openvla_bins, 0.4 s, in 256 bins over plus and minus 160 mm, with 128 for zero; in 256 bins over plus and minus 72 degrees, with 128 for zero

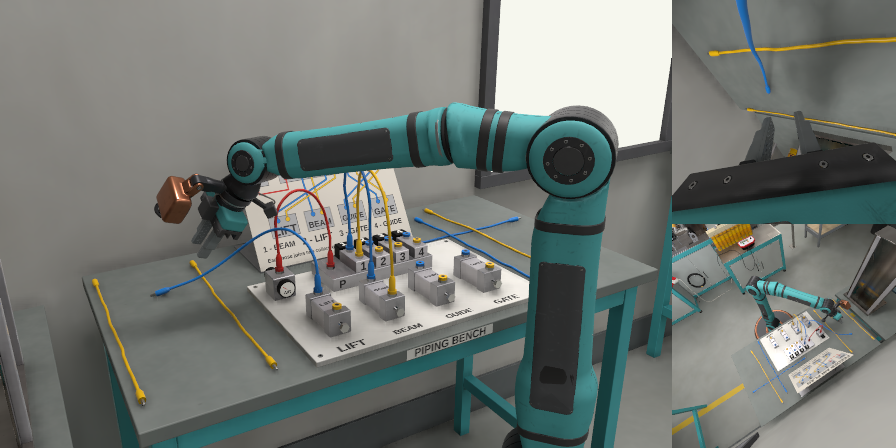R -268 43 1281, -54 72 44, 42 68 -60, 29. Camera 623, -3 -94 -35

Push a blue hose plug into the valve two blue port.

82 140 164 97 156 148 68
